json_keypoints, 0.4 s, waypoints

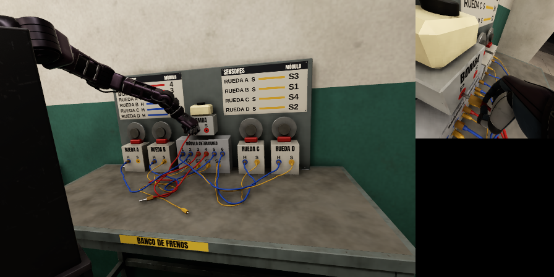R 124 -688 205, 33 -25 -91, -84 -52 -16, 0, tips 13 30 90, 16 46 92, 5 38 53, -8 35 47, -18 35 43. Base. Camera -701 -34 423, 72 -66 -22, -68 -73 -7
{"arm": {"points": [84.5, -657.9, 314.3, 132.7, -683.2, 206.9, 115.9, -693.5, 203.6], "thumb": [12.7, 29.6, 90.3], "index": [15.6, 45.7, 91.5], "middle": [5.2, 37.8, 53.0], "ring": [-8.3, 34.9, 47.2], "little": [-18.4, 34.6, 43.1]}, "base": [0.0, 0.0, 0.000]}

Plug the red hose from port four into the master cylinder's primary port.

{"arm": {"points": [87.7, -662.5, 313.7, 136.1, -687.6, 206.4, 119.0, -698.1, 203.1], "thumb": [15.9, 45.6, 82.3], "index": [18.7, 32.5, 82.5], "ring": [-8.4, 34.8, 47.1], "little": [-18.3, 35.4, 42.3]}, "base": [0.0, 0.1, 0.001]}
